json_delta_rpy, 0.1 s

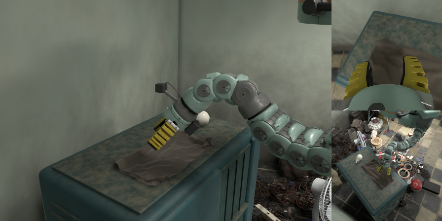R 550 -467 93, 54 -41 -74, -60 -80 0, 62. Camera 867 180 427, -44 -83 -34, -88 47 0

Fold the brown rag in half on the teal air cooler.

{"arm": {"position": {"x": 2.5, "y": 8.9, "z": -5.3}, "rotation": {"roll": 0.1, "pitch": 0.5, "yaw": 1.9}, "grip": 0.61}}
